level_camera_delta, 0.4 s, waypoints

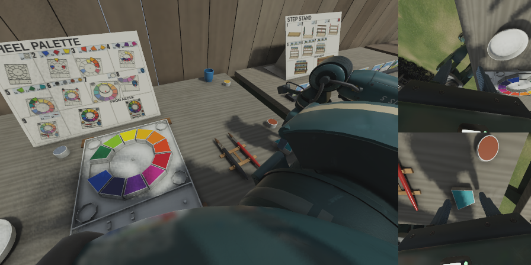R 280 346 307, 0 100 0, 77 0 64, 66. L -415 226 -86, 36 93 -12, 7 10 99, 58. Base. Head -39 46. Camera 382, 0 72 70, 100 0 0

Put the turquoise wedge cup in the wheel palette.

R500515500500499500500 B500500500 E501500
